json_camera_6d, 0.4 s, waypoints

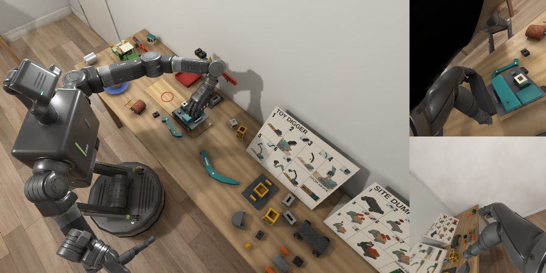R -137 350 661, 89 -10 44, 34 78 -53, 96, tips 15 -12 123, 21 106 124, 4 106 125, -13 107 122, -28 104 102. L -31 -150 1171, 0 50 87, 74 -58 34, 96, tips 15 16 121, 22 -114 121, 5 -111 124, -13 -103 122, -28 -100 105. Base. Camera 1138, 0 -49 -87
{"right": {"position": [-0.137, 0.350, 0.661], "rotation": [0.288, -0.623, -0.727, 0.344, 0.776, -0.528], "gripper": 0.096, "thumb": [0.015, -0.012, 0.123], "index": [0.021, 0.106, 0.124], "middle": [0.004, 0.106, 0.125], "ring": [-0.013, 0.107, 0.122], "little": [-0.028, 0.104, 0.102]}, "left": {"position": [-0.031, -0.150, 1.171], "rotation": [-0.673, -0.641, 0.369, 0.740, -0.583, 0.335], "gripper": 0.096, "thumb": [0.015, 0.016, 0.121], "index": [0.022, -0.114, 0.121], "middle": [0.005, -0.111, 0.124], "ring": [-0.013, -0.103, 0.122], "little": [-0.028, -0.100, 0.105]}, "base": [0.000, 0.000, 0.000]}

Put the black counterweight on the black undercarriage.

{"right": {"position": [-0.134, 0.354, 0.662], "rotation": [0.291, -0.619, -0.729, 0.343, 0.779, -0.524], "gripper": 0.096, "thumb": [0.015, -0.012, 0.123], "index": [0.021, 0.106, 0.124], "middle": [0.004, 0.106, 0.125], "ring": [-0.013, 0.107, 0.122], "little": [-0.028, 0.104, 0.102]}, "left": {"position": [-0.029, -0.147, 1.169], "rotation": [-0.672, -0.642, 0.368, 0.740, -0.583, 0.334], "gripper": 0.096, "thumb": [0.013, 0.001, 0.123], "index": [0.021, -0.084, 0.129], "middle": [0.005, -0.097, 0.126], "ring": [-0.013, -0.103, 0.122], "little": [-0.028, -0.102, 0.104]}, "base": [0.000, 0.000, 0.000]}
